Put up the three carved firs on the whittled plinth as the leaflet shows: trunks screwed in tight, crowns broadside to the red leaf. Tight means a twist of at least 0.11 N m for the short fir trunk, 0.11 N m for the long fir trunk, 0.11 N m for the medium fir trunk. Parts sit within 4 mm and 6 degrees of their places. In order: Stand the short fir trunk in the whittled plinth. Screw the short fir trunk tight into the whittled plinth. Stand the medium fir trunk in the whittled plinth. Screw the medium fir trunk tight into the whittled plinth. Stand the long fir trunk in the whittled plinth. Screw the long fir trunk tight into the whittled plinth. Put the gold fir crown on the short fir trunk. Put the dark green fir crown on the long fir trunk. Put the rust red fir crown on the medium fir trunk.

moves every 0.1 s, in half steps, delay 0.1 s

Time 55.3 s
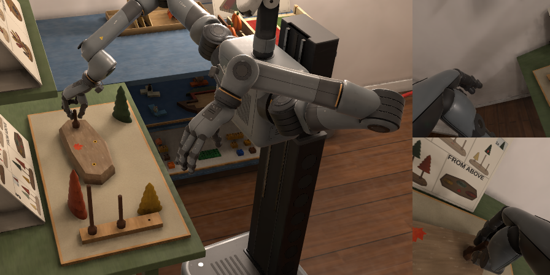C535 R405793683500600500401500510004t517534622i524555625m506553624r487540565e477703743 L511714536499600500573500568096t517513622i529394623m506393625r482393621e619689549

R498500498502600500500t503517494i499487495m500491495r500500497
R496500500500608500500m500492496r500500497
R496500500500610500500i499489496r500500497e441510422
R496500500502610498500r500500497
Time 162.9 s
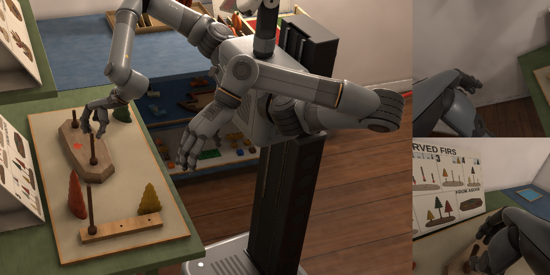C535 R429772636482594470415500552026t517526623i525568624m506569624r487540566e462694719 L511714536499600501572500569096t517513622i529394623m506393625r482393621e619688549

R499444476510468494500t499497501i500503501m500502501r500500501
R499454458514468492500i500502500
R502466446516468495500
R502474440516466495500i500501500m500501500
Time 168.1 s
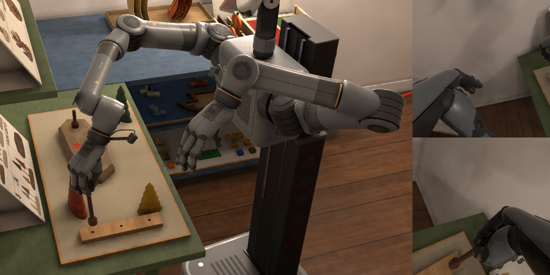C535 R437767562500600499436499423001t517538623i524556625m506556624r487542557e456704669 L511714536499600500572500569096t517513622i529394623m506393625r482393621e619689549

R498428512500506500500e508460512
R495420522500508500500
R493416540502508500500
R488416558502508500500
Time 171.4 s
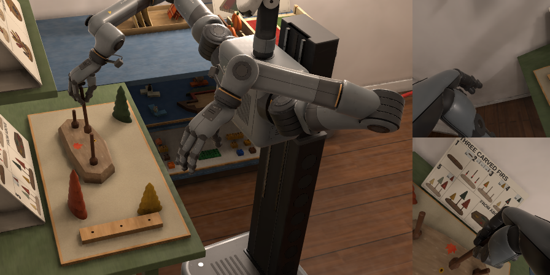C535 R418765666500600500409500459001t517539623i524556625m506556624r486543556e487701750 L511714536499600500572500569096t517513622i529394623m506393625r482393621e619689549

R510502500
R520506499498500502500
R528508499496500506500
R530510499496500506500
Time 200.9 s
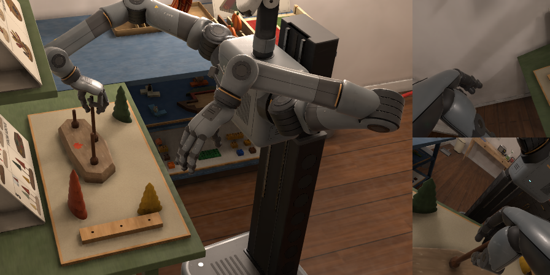C535 R425774666500600499594500534018t516530623i525565625m506564624r487540566e457706716 L511714536499600500572500569096t517513622i529394623m506393625r482393621e619688549

R498500500502392502500
R498500502502392502500
R498498502502390504500e508470498
R498498502502392504500
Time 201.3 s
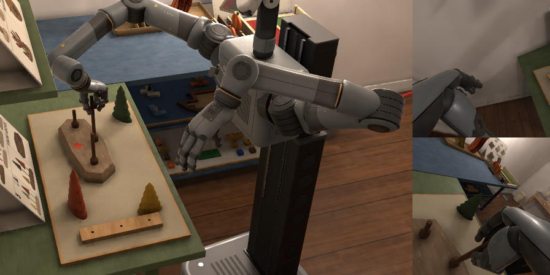C535 R424774666500600499539500592018t516530623i525564625m506564624r487540566e457701713 L511714535500600500572500569096t517513622i529394623m506393625r482393621e619688549

R498498502502392502500
R496500500500392502500
R496500500500392502500e532476549
R498498498500394502500
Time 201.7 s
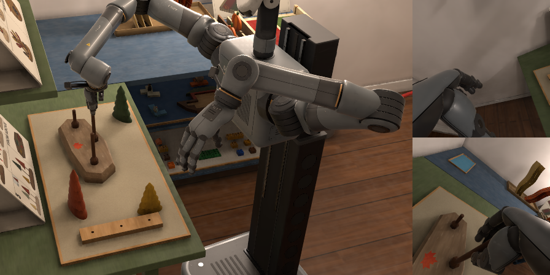C535 R424774666500600500459500591018t516530623i525564625m506564624r487540566e462696721 L511714535500600501572500569096t517513622i529394623m506393625r482393621e619688549

R500498498500392500500
R500498498500392500500t501500500
R500498498500392502500
R500500498498392502500
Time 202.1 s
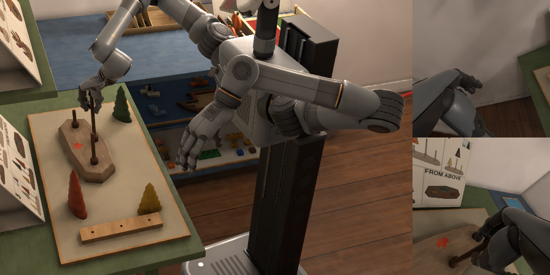C535 R424773666500600501405500532018t517530623i525564625m506564624r487540566e474697738 L511714536499600501572500569096t517513622i529394623m506393625r482393621e619689549

R500500498498398500500
R502498500498406500500
R500498498498420500500t499500500
R498498500498456502500
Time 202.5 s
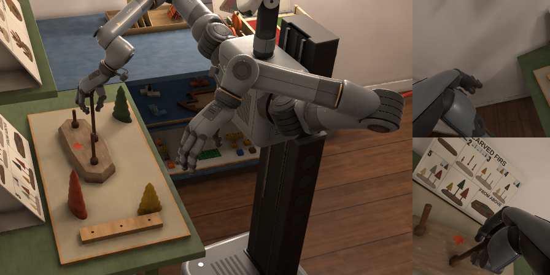C535 R424774665500600502407501462018t517530623i525564625m506564624r487540566e487701750 L511714536499600501572500569096t517513622i529394623m506393625r482393621e619689549

hold
hold
hold
Rt500503500i500496500m500496500
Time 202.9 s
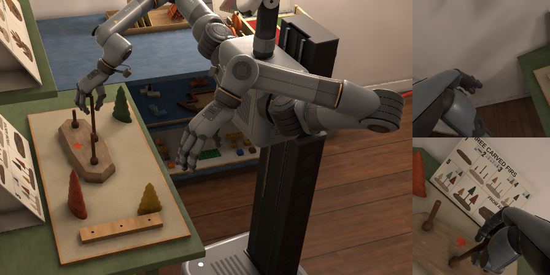C535 R424773665499600501410500457018t516530623i525564625m506564624r487540566e488701750 L511714536499600500572500569096t517513622i529394623m506393625r482393621e619689549

R500500500498502498500t500505500i500495500m500495500
R500500500498504498500i499495500m500495500
R502500498498504500500t500504500i499494500m500495500
R502500498500506500500t500499500i499495500m500495500
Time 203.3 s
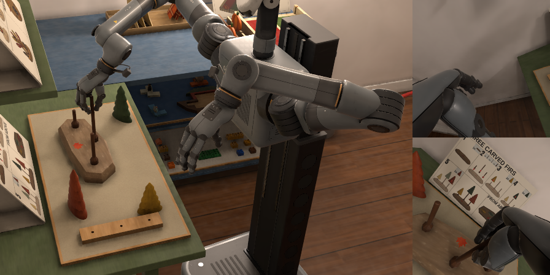C535 R424773665500600500409500459009t516533624i525559625m506558625r487540566e488701750 L511714536499600500572500569096t517513622i529394623m506393625r482393621e619689549

R500500500500510500500i499494500m500495500
R500500500500520500500i500498500m500495500
R502500500498530498500t501505499i500497499m500499499
R502500500500544498500t501511498i500495498m500498498r500500498
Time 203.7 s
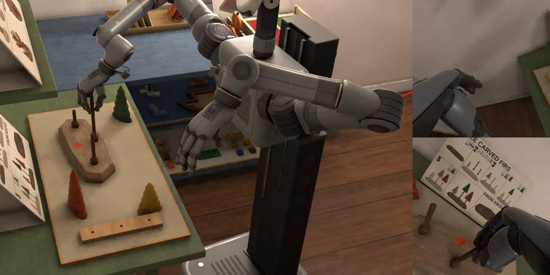C535 R424773665501600499404500473006t516532624i524556625m506554625r487540566e486700749 L511714536500600500572500569096t517513622i529394623m506393625r482393621e619689549

R502500500500560500500t502515496i499493497m500496497r500500497
R500500500502578500500t502515495i499491496m500494496e444480448
R498500500502594498500t503516494i499490496m500493496r500500497
R498500500502602498500t503517494i499489496m500492496r500500497
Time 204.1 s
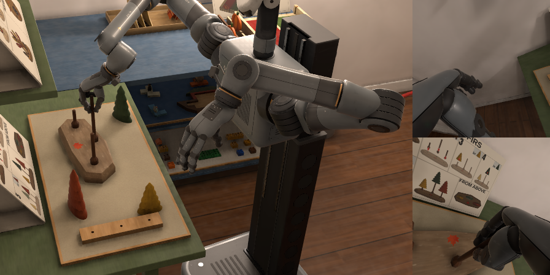C535 R424774665501600499404501529002t516536623i524555625m506554623r487540563e475697739 L512714536499600500572500569096t517513622i529394623m506393625r482393621e619689549

R500500500502604498500t503518493i499489495e435486416
R500500502502602498500r500500497
R500500502502602498500t504518493
R500500502502602498500
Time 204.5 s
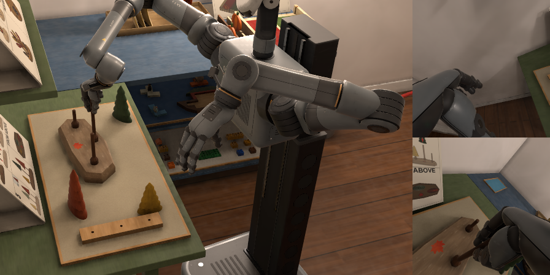C535 R424773665501600499453501588001t516536623i524555624m506553623r487540560e463696722 L511714535499600500572500569096t517513622i529394623m506393625r482393621e619689549

R500500502502602498500r500501498e470514447
R500500502500602500500
R502500502500600500500
R502500502500600498500i499489496r500501498
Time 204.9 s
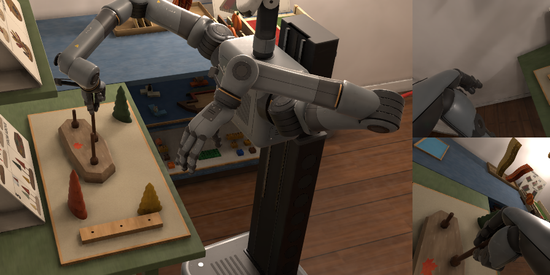C535 R424773665500600499528501596001t516536623i524555624m506553623r487541558e457701713 L511714535499600500572500569096t517513622i529394623m506393625r482393621e619689549

R502502502500602498500e492522496
R502502502500600500500
R502500502500600500500
R502502502500602500500
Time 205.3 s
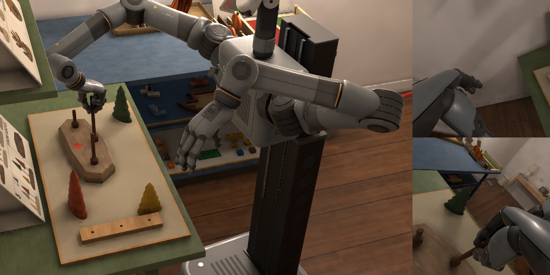C535 R424773665500600500587500549001t516536623i524555624m506553623r487542556e456706713 L511714536499600500572500569096t517513622i529394623m506393625r482393621e619688549

R502502500498602500500
R502500500498602500500e522504553
R502500500498600500500
R502502500498600500500
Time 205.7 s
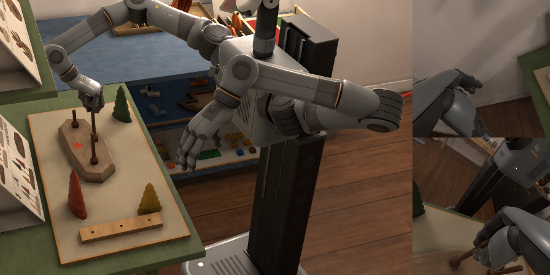C535 R424773665501600500597499475001t516536623i524555625m506553623r487542556e460707724 L511714536499600500572500569096t517513622i529394623m506393625r482393621e619688549

R502500500498602500500
R502500500500602500500
R502500498500602500500m500494497r500501500
R502500498498602502500
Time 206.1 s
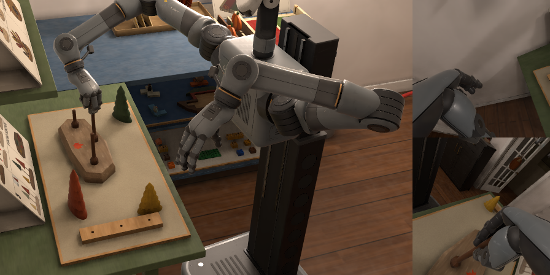C535 R424774665501600500551500414001t516536623i524555625m506553623r486542556e471706739 L511714536500600501572500569096t517513622i529394623m506393625r482393621e619688549

R500500500498602502500
R500500500500602502500
R500500498498594500500
R498500498498558500500t507518493
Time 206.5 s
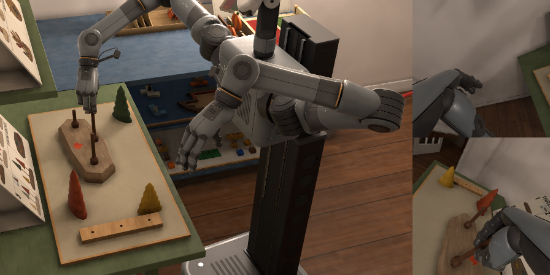C535 R424774665501600500478500403001t513536623i524553624m506555624r486543556e485703749 L512714536499600501572500569096t517513622i529394623m506393625r482393621e619688549

R498500498498518502500
hold
R498500500500500500500
Rt507519493i499493497m500491496
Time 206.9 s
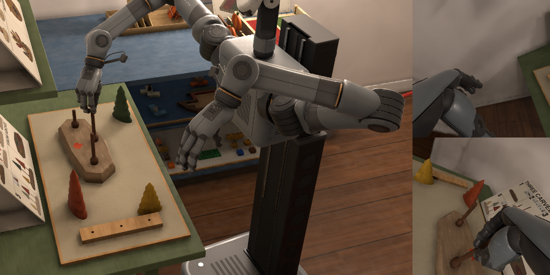C535 R424774665500600499470499405001t516536623i524552624m506555624r486543556e487703750 L511714536499600500572500569096t517513622i529394623m506393625r482393621e619688549

hold
R498500500500498500500t504514495i500495498m500493497
R496500498502486500500t500505499i500498499m500498499
R494500498504468500500t497499500i500501500m500501500
R494502498504436500500t497498500i500501500
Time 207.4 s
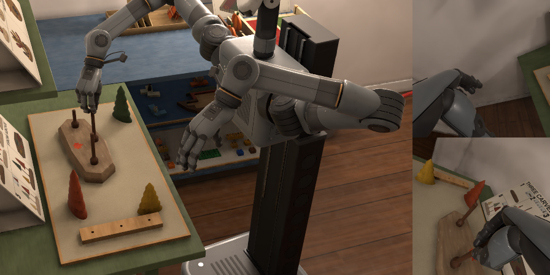C535 R424774665500600500477500403002t518536623i524553624m506555624r486543556e485703749 L512714536499600500572500569096t517513622i529394623m506393625r482393621e619688549

R496504498502406500500t497498500i500502500m500502500e439506456
R496504496500390498500t499498500i500502500m500503500
R496504496500386498500t500495499i501507500m500507500r500499502
R500506498500388498500t501488499i501511499m500512500r500499505
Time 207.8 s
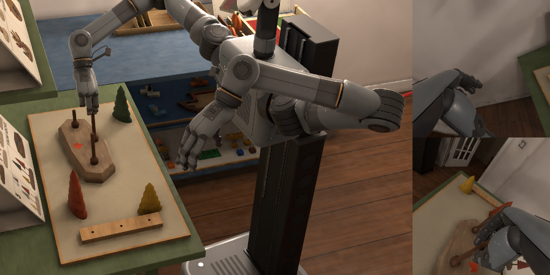C535 R424774664500600501545501411009t516532623i524557624m506558624r486543556e470706738 L511714536499600500572500569096t517513622i529394623m506393625r482393621e619689549

R504502500500388500500t501483500i502519500m500516501r500499505e441512426
R506500502500386500500t501485500i502519500m500516500r500499505
R504500502500388498500t500492501i501512501r500499505
R504502500500388498500m500505500r500499505e466498431
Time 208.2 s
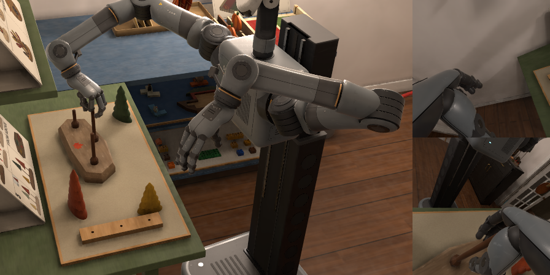C535 R424775665500600500596500474043t517516623i526576624m506575625r487541562e459708722 L511714536499600500572500569096t517513622i529394623m506393625r482393621e619688549

R502502500502388500500
R502500502502386500500
R502500502502386498500
R500500502502386498500e499474478
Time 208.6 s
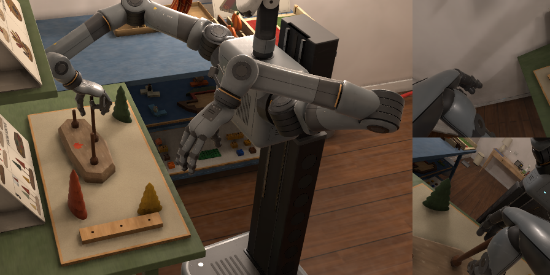C535 R425776665500600500584500554047t517515624i526578625m506578625r487541566e456706713 L511714535500600500572500569096t517513622i529394623m506393625r482393621e619689549

R500500504502388500500
R500500502502388504500
R502500502502390506500
R502500502502390510500
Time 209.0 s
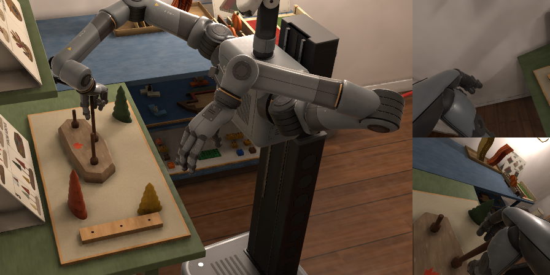C535 R424776666498600500516501599047t517515624i526578625m506578625r487541566e458700715 L511714535500600500572500569096t517513622i529394623m506393625r482393621e619688549

R500500502500390514500e538472561
R500500504496392514500
R500500504492390512500
R500502504488392510500
